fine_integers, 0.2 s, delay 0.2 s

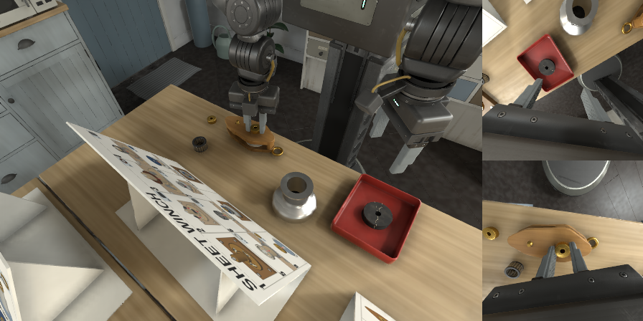R 449 19 59, 0 0 -100, -49 87 0, 27. L 411 318 173, 0 0 -100, -61 -79 1, 76. Base. Camera 795 387 546, -39 -50 -78, -73 68 -8
44915,1894,5912,7936,-30389,42,2656,41064,31848,17299,29664,-10171,-18,7574,0,0,0

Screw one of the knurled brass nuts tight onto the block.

44875,1842,5894,-6464,-30717,16,0,41045,31865,17285,29664,-10170,-17,7573,-5,0,-1
